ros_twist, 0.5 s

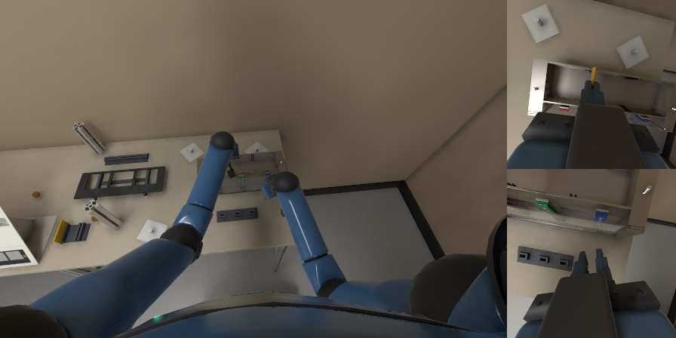R 522 -117 111, 41 9 -91, 35 -94 6, 18. L 667 40 156, 44 1 -90, 1 -100 0, 3. Base. Camera 101 -8 908, 55 -6 -83, -10 -99 0

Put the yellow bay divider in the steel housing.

right_twist: {linear: {x: 0.000, y: 0.000, z: 0.000}, angular: {x: 0.00, y: 0.00, z: 0.00}}
right_gripper: {position: 0.018}
left_twist: {linear: {x: 0.004, y: 0.000, z: -0.017}, angular: {x: 0.00, y: 0.00, z: 0.00}}
left_gripper: {position: 0.000}
cmd_vel: {linear: {x: 0.000, y: 0.000}, angular: {z: 0.000}}
